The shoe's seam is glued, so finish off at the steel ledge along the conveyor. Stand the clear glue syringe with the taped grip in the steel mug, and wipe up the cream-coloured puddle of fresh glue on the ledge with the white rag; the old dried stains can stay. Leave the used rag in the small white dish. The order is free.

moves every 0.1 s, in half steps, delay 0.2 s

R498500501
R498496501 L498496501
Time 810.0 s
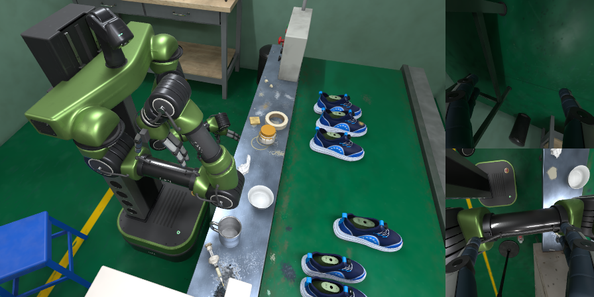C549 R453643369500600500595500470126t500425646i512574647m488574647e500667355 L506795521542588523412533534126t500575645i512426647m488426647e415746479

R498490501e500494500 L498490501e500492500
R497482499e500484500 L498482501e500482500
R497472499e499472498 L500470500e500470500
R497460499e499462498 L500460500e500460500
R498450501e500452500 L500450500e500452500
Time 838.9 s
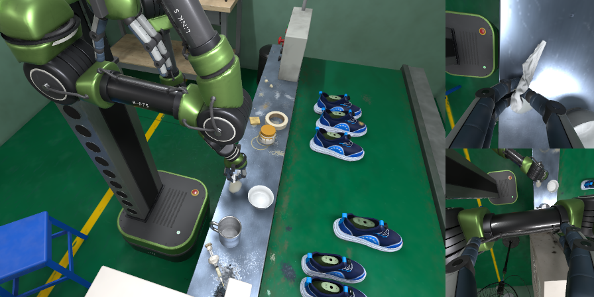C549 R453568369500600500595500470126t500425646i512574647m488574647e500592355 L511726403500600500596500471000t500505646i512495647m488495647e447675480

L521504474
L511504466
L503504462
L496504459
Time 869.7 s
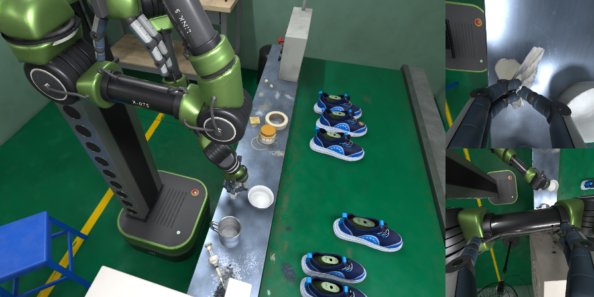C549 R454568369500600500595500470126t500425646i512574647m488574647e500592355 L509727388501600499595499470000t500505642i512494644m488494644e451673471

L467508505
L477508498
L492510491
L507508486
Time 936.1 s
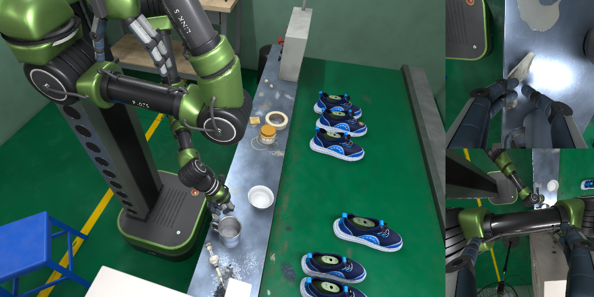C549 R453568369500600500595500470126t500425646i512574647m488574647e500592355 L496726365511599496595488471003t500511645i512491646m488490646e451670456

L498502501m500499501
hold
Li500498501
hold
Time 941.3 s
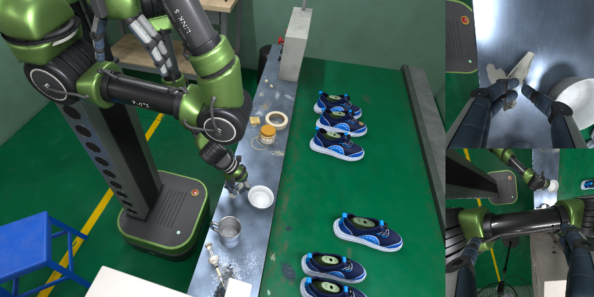C549 R454568369500600500595500470126t500425646i512574647m488574647e500592355 L513726388512599497595488470004t500511645i512491647m488490647e450674472

L477502513
L478502515i500496501
L482504517
L486504519
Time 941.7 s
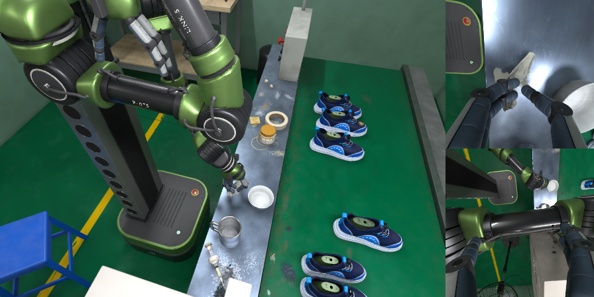C549 R454568369500600500595500470126t500425646i512574647m488574647e500592355 L510726390512599497595488470003t500511645i512491646m488490646e448674475

L490502521i500495501
L494502523i500495502m500498501
L497502524i500495502
L500502524
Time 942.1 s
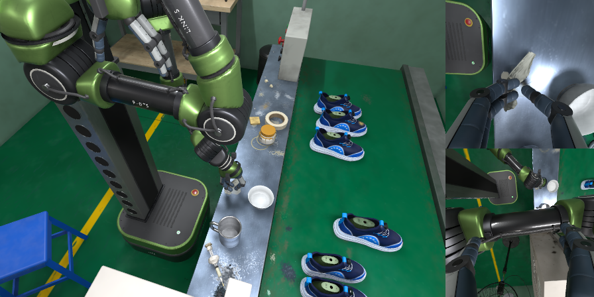C549 R453568369500600500595500470126t500425646i512574647m488574647e500592355 L508726392512599497595488470003t500511645i512491646m488491646e447675478

L501502526m500498501
L502502525
L504502524m500497501
L506502523i500496502
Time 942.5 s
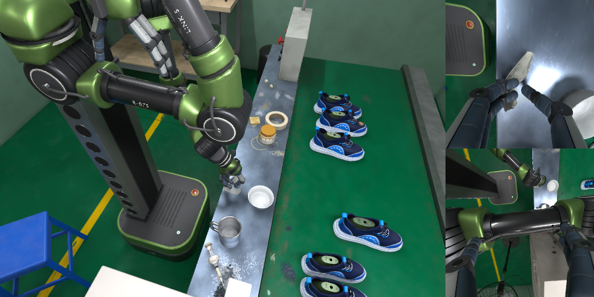C549 R453568369500600500595500470126t500425646i512574647m488574647e500592355 L508726396512599497595488470004t500511645i512490646m488490646e446675480

L507502524
L508502523
L508502523
L510502522m500499501
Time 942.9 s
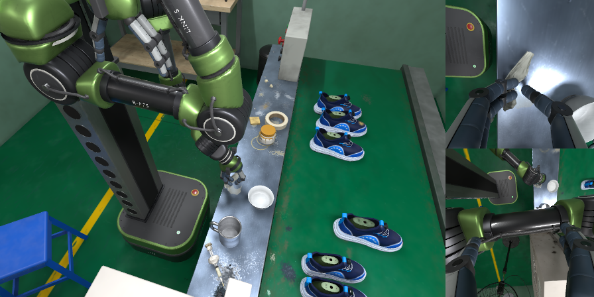C549 R453568369500600500595500470126t500425646i512574647m488574647e500592355 L509726399512599497595488470005t500511645i512489647m488489647e445675483

L510500522
L510500522
L510502522i500498501
L510502522m500501500
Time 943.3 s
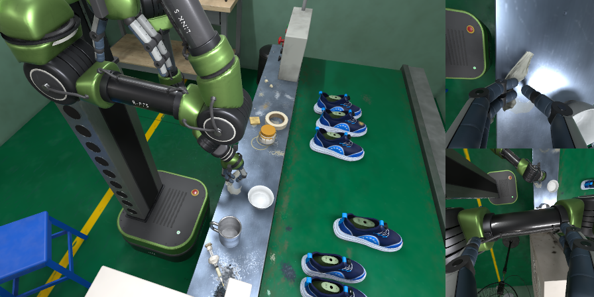C549 R454568369500600500595500470126t500425646i512574647m488574647e500592355 L511726403512599497595488470005t500511645i512489647m488489647e444675484

L512500521
L512500521i500499501
L511500519
L511500519
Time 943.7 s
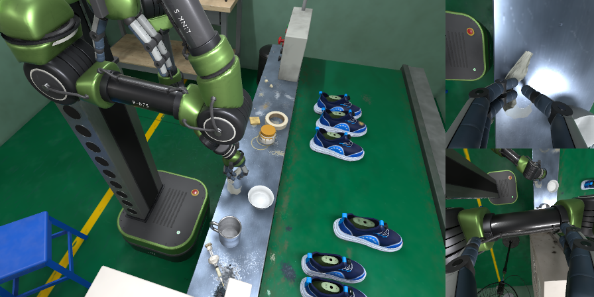C549 R453568369500600500595500470126t500425646i512574647m488574647e500592355 L512726405512599497595488470005t500511645i512489647m488490647e443675486

L513500520m500500499
L513500520i500499500
L513500520
L512500518i500500501
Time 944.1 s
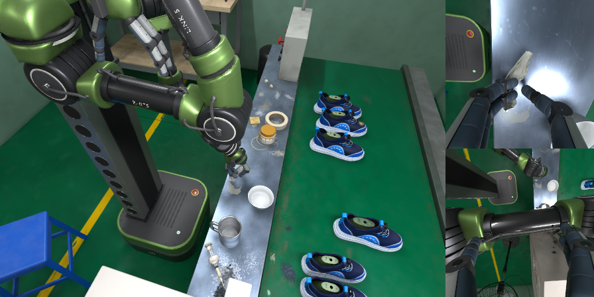C549 R454568369500600500595500470126t500425646i512574647m488574647e500592355 L515726408512599497595488470004t500511645i512489647m488490646e443675487

L512500518i500500501
L512500518i500500501
L512500518i500499500
hold
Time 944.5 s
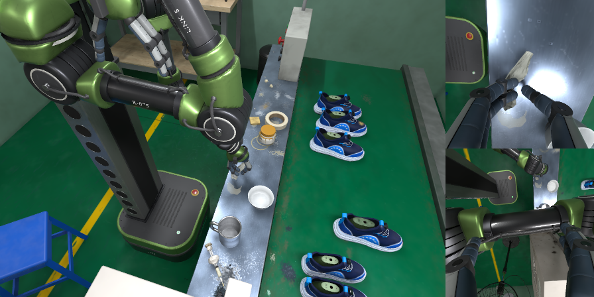C549 R454568369500600500595500470126t500425646i512574647m488574647e500592355 L516726411512599497595488470004t500511645i512490647m488490646e442675488

hold
hold
hold
L498500501500498500500i500500499
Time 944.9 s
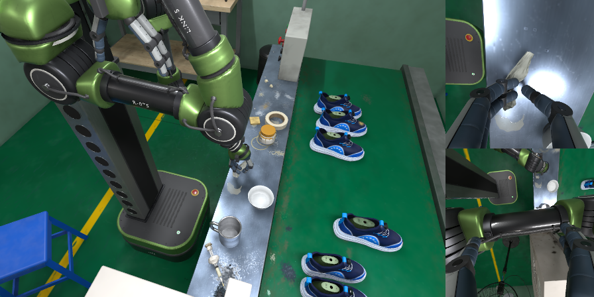C549 R454568369500600500595500470126t500425646i512574647m488574647e500592355 L518726413512599497595488470004t500511645i512490647m488490646e442675488

L495500496500496500500
L493500490500492500500
L492500484500490500500
L489500481500488500500
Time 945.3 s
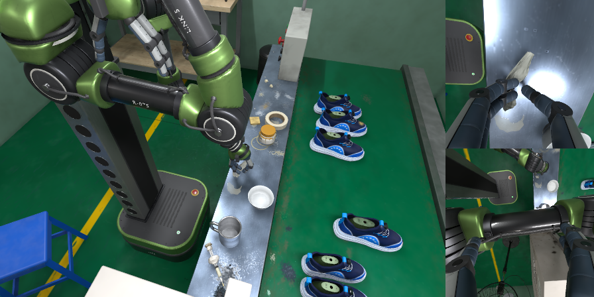C549 R454568369500600500595500470126t500425646i512574647m488574647e500592355 L518726413512599497595488472004t500511645i512490646m488490646e442675488

L489500481500488500500
L489502481500486500500
L489502481499488498500i500500501
L489502481499486498500m500500501
